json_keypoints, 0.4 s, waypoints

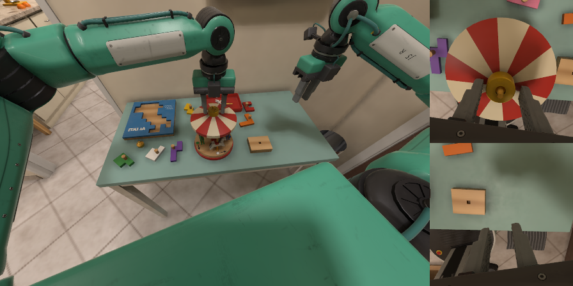R 386 -431 230, 0 0 -100, -5 -100 0, 27. L 466 -162 199, 0 0 -100, -34 -94 0, 46. Camera 123 -30 512, 55 -22 -81, -37 -93 0
{"right": {"points": [386.0, -431.5, 349.8, 386.7, -408.0, 229.8, 384.4, -454.7, 229.8]}, "left": {"points": [465.8, -161.9, 319.4, 454.5, -192.8, 199.3, 477.4, -130.5, 199.5]}}

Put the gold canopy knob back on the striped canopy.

{"right": {"points": [386.0, -431.6, 349.6, 386.7, -408.1, 229.7, 384.3, -454.8, 229.6]}, "left": {"points": [466.6, -159.6, 354.7, 455.4, -190.4, 234.6, 477.7, -127.9, 234.8]}}
